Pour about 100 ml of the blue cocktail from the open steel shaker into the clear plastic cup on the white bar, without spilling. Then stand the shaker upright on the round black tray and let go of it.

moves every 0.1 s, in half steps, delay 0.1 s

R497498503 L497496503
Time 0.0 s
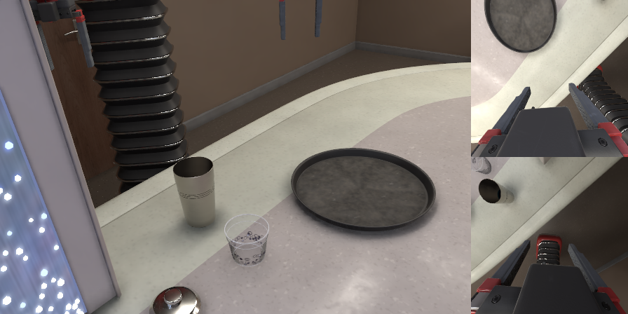C530 R404566473500600500400500498080e372504511 L541573527500600500400500498080e514511568

R497500503 L499498501
R497508503e504508498 L497506503e501508496
R497518503e503520497 L497518503e498520496
R497532503e503534497 L497532503e498534496
R497546503e501546499 L497546503e500550494
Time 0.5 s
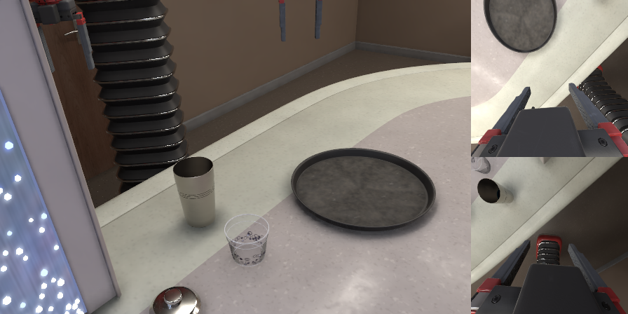C530 R404568473500600500400500498080e372505511 L541575527500600500400500498080e514512568

R497558503e501556499 L497558503e498558496
R497570503e501566499 L496570502e498566496
R497570503e501568499 L497570503e500566494
R497566503e501564499 L497564503e500566494
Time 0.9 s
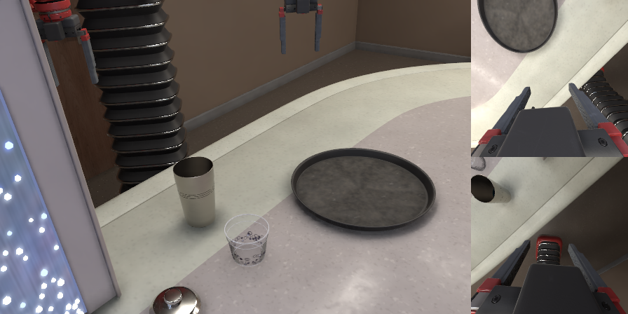C530 R404576473500600500400500498080e372514511 L541583527500600500400500498080e513520568

R497558503e501558499 L497556503e500560494
R497556503e503556497 L497554503e498556496
R497556503e503558497 L497556503e500558494
R497554503e503556500 L497554503e500558497
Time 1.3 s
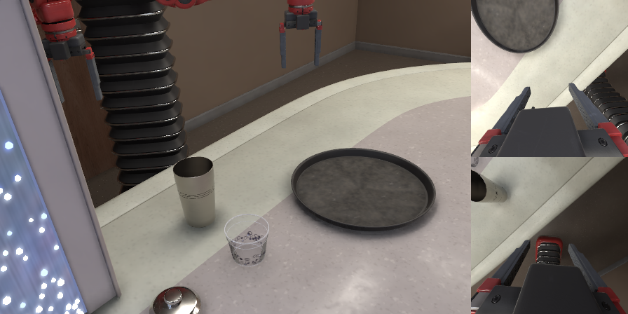C530 R404587473500600500400500498080e372523511 L541594527500600500400500498080e513530568

R497560503e501560499 L497560503e500562497
R497554503e501554499 L497554503e500558494
R497552503e501554499 L497552503e500556497
R497548503e501552499 L497548503e500552497
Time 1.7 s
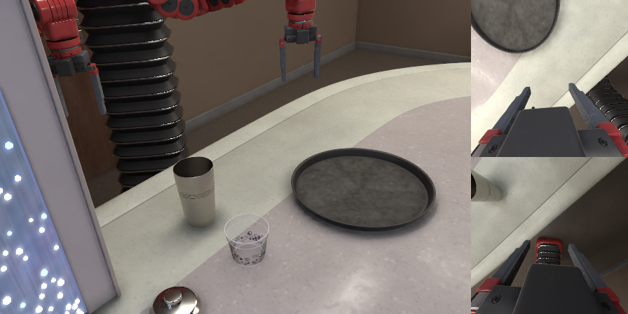C530 R404596473500600500400500498080e372533511 L541604527500600500400500498080e513539568

R497552503e504554498 L497550503e501554496
R497558503e504558498 L499556501e501558496
R497562503e504560498 L499560501e501562496
R497562503e501562499 L499560501e500562497
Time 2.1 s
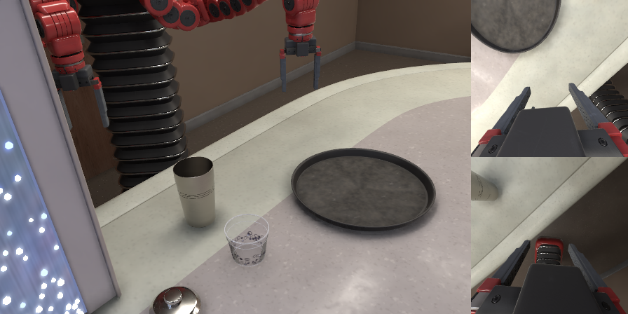C530 R404605473500600500400500498080e372541510 L541612527500600500400500498080e513548568

R497560503e501562499 L497560503e500562497
R497556503e501558499 L497556503e500558497
R497548503e504550498 L497548503e500552497
R497548503e504550498 L497546503e501552496
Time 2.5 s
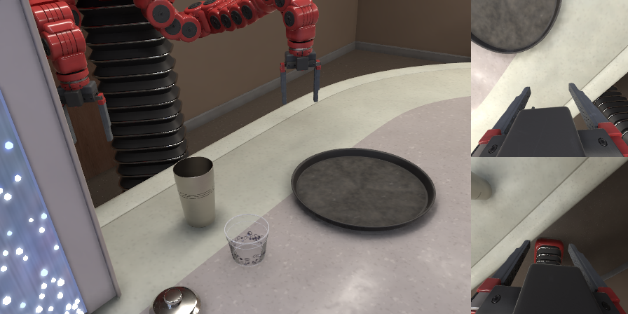C530 R404614473500600500400500498080e372551511 L541622527500600500400500498080e513557568

R499546501e504548498 L497544503e501552496
R499538501e504544498 L499538501e503546494
R499526501 L497526500
hold
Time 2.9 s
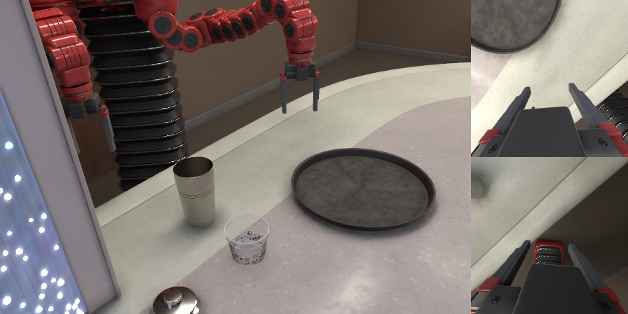C530 R404621473500600500400500498080e372558510 L541628527500600500400500498080e514565568

hold
hold
R497500503
hold
hold
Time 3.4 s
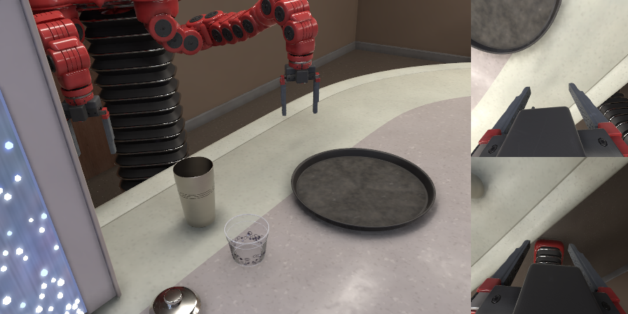C530 R404623473500600500400500498080e373560510 L540630527500600500400500498080e514567568

hold
L496498493496502499500
L494498478492506500500
L487500452484512499500
L480502426477518501500
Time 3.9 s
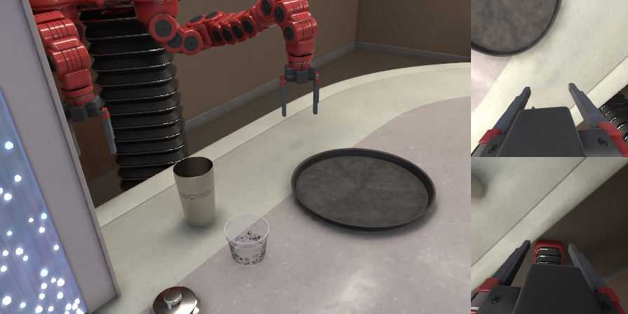C530 R404623473500600500400500498080e373561510 L540630526500600499400500499080e513568568

L466506402469524501500
L456508387463530504500
L443512380458532507500
L433516379456534508500
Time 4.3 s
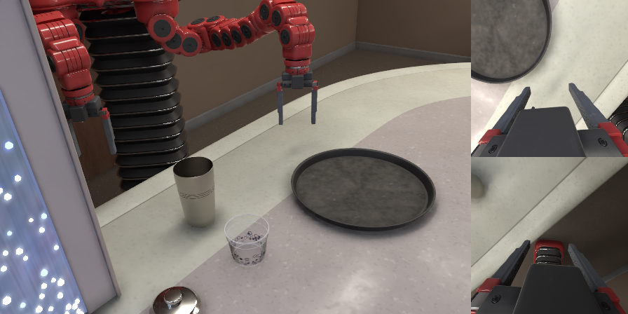C530 R404623473500600500400500498080e373561510 L536631510498599483401500512080e513571565

L422520382455534510500
L414524388456532511500
L410522398456530511500e471582475
L408524410461528512500e462594467
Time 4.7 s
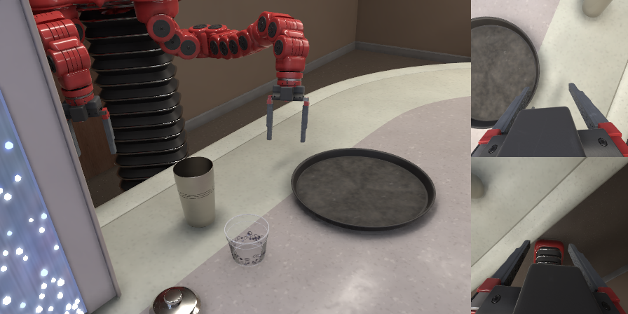C530 R404623473500600500400500498080e373561511 L525635492488592463405499530080e510580561

L406526416462528514500e454602462
L396532418462530517500e445610453
L385540421461530518500e433618445
L378542425461532521500e429624441
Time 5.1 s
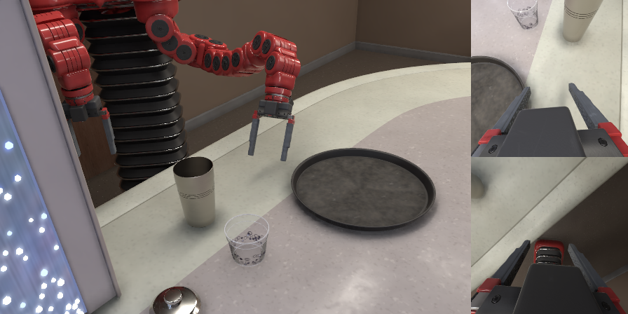C530 R404623473500600500400500498080e373561511 L510639479474582449410500544080e504595555

L379546435462530522500e434620448
L387548445468528522500e449604460
L407540456474524519500
L428530471481518515500
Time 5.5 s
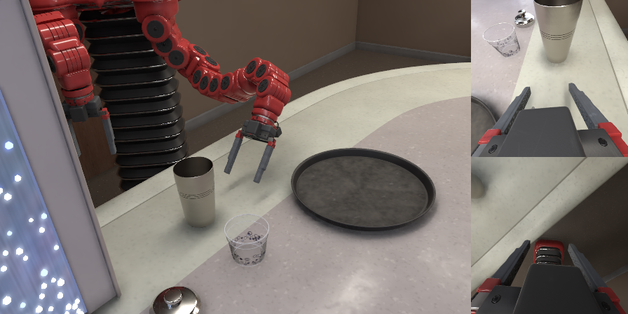C530 R404623473500600500400500498080e373561511 L492646468457567440419500558080e494612547

L456516483486510509500
L473506494
hold
hold
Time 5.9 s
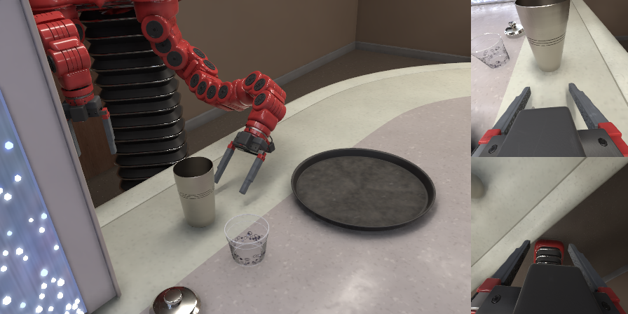C530 R404623473500600500400500498080e373561511 L485649465450560438422500563080e491619546

hold
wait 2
L497496503
L496494504
hold
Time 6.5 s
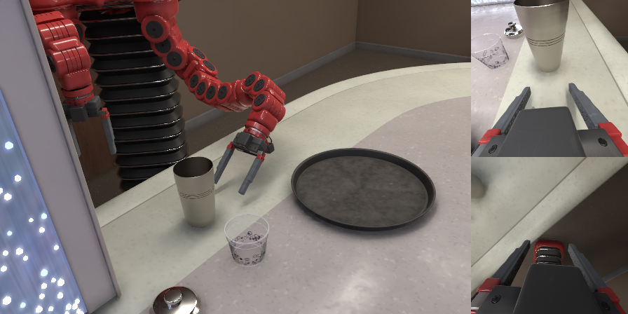C530 R404623473500600500400500498080e373561511 L485649465450560438422500563080e491620546

hold
hold
L494500497
L488502489
L477508475
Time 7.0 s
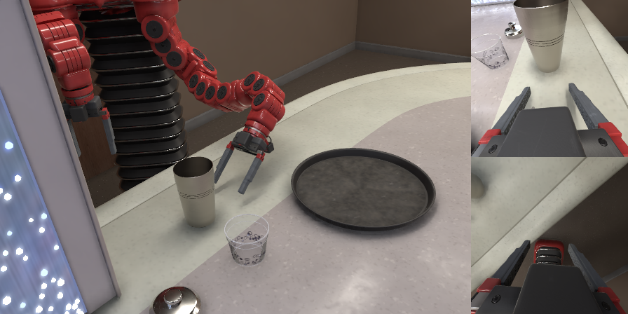C530 R404623473500600500400500498080e373561511 L485649465450560438422500563080e490620546

L465510461
L456512447500500500500
L452510440
L448508442
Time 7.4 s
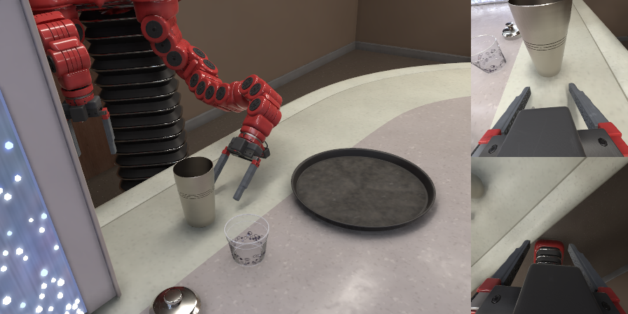C530 R404623473500600500400500498080e373561511 L481651460449560438423500563080e490619543

L455502446
L458500452
L463498457
L468498461
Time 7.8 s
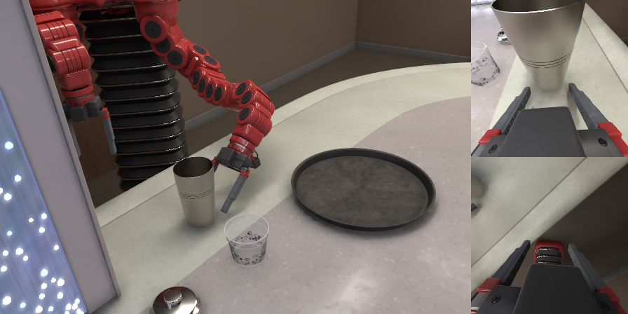C530 R404623473500600500400500498080e373561511 L473652451449560439423499564080e489616539

L471498467
L475498474
L481494479
L487494488
